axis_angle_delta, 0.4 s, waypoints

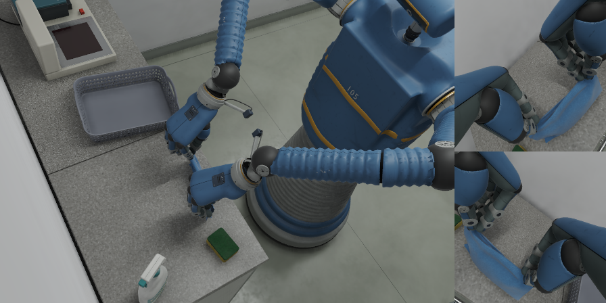R 756 -85 996, -10 0 -99, 99 9 -10, 0, tips 25 67 198, 37 82 200, 7 82 200, -22 81 194. L 785 94 996, -11 2 -99, -91 39 11, 0, tips 25 -66 197, 38 -81 200, 7 -82 198, -22 -81 194. Camera 1194 505 2199, -39 -38 -84, -85 51 16

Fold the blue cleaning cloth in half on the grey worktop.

right position: 7.7 -1.3 -3.9; rotation: 0.28 0.96 0.04 4.6; thumb: 0.4 2.6 -1.0; index: -0.1 -1.7 -0.7; middle: 0.1 -0.8 -0.4; ring: 0.0 0.1 0.0
left position: 7.7 -1.2 -3.9; rotation: 0.06 1.00 0.05 4.1; thumb: 0.4 -2.5 -1.0; index: -0.2 1.6 -0.7; middle: 0.0 0.6 -0.3; ring: 0.0 -0.1 0.0
